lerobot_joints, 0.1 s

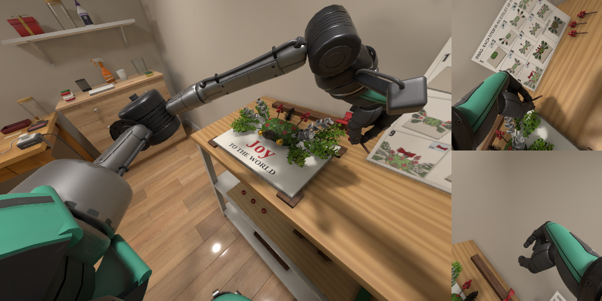R joints 141 -7 -91 50 67 -65 57, 679 147 1197, 50 8 -86, 85 14 51, 11, tips 15 29 124, 15 65 125, 6 44 74, -10 40 66, -21 39 59. L joints 104 35 -72 109 72 -69 21, 539 -20 945, 16 0 -99, -60 79 -10, 0, tips 15 -38 124, 17 -53 126, 7 -44 68, -10 -41 61, -22 -40 55. Torso joints 132. Base. Head 34 28. Camera 198 51 1172, 57 49 -66, 54 -83 -16
{"right_j1.pos": 141.4, "right_j2.pos": -6.9, "right_j3.pos": -91.5, "right_j4.pos": 49.9, "right_j5.pos": 67.5, "right_j6.pos": -64.6, "right_j7.pos": 56.6, "right_grip.pos": 11, "right_thumb_x.pos": 14.9, "right_thumb_y.pos": 28.7, "right_thumb_z.pos": 124.3, "right_index_x.pos": 15.2, "right_index_y.pos": 64.6, "right_index_z.pos": 125.4, "right_middle_x.pos": 6.2, "right_middle_y.pos": 43.7, "right_middle_z.pos": 74.2, "right_ring_x.pos": -9.7, "right_ring_y.pos": 40.3, "right_ring_z.pos": 65.8, "right_little_x.pos": -21.5, "right_little_y.pos": 39.3, "right_little_z.pos": 59.3, "left_j1.pos": 104.0, "left_j2.pos": 35.2, "left_j3.pos": -71.8, "left_j4.pos": 109.4, "left_j5.pos": 72.3, "left_j6.pos": -68.9, "left_j7.pos": 20.6, "left_grip.pos": 0, "left_thumb_x.pos": 15.3, "left_thumb_y.pos": -38.1, "left_thumb_z.pos": 124.2, "left_index_x.pos": 16.8, "left_index_y.pos": -53.3, "left_index_z.pos": 125.7, "left_middle_x.pos": 6.8, "left_middle_y.pos": -43.6, "left_middle_z.pos": 68.1, "left_ring_x.pos": -10.0, "left_ring_y.pos": -41.0, "left_ring_z.pos": 60.8, "left_little_x.pos": -21.8, "left_little_y.pos": -39.7, "left_little_z.pos": 55.0, "t1.pos": 131.8, "forward.pos": 0.0, "left.pos": 0.0, "turn_left.pos": 0.0, "pan.pos": 34.0, "tilt.pos": 28.0}

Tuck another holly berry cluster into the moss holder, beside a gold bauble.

{"right_j1.pos": 141.4, "right_j2.pos": -6.9, "right_j3.pos": -91.5, "right_j4.pos": 49.9, "right_j5.pos": 67.5, "right_j6.pos": -64.6, "right_j7.pos": 56.6, "right_grip.pos": 11, "right_thumb_x.pos": 15.0, "right_thumb_y.pos": 28.6, "right_thumb_z.pos": 124.3, "right_index_x.pos": 14.6, "right_index_y.pos": 64.8, "right_index_z.pos": 125.4, "right_middle_x.pos": 6.6, "right_middle_y.pos": 42.8, "right_middle_z.pos": 73.6, "right_ring_x.pos": -9.8, "right_ring_y.pos": 40.4, "right_ring_z.pos": 65.0, "right_little_x.pos": -21.3, "right_little_y.pos": 39.4, "right_little_z.pos": 59.4, "left_j1.pos": 106.2, "left_j2.pos": 36.5, "left_j3.pos": -72.7, "left_j4.pos": 112.7, "left_j5.pos": 65.5, "left_j6.pos": -73.6, "left_j7.pos": 30.9, "left_grip.pos": 0, "left_thumb_x.pos": 15.6, "left_thumb_y.pos": -42.4, "left_thumb_z.pos": 123.1, "left_index_x.pos": 17.4, "left_index_y.pos": -48.9, "left_index_z.pos": 124.4, "left_middle_x.pos": 6.8, "left_middle_y.pos": -43.6, "left_middle_z.pos": 68.0, "left_ring_x.pos": -10.1, "left_ring_y.pos": -41.3, "left_ring_z.pos": 61.4, "left_little_x.pos": -21.5, "left_little_y.pos": -39.7, "left_little_z.pos": 55.0, "t1.pos": 131.7, "forward.pos": 0.0, "left.pos": 0.0, "turn_left.pos": 0.0, "pan.pos": 33.9, "tilt.pos": 28.0}
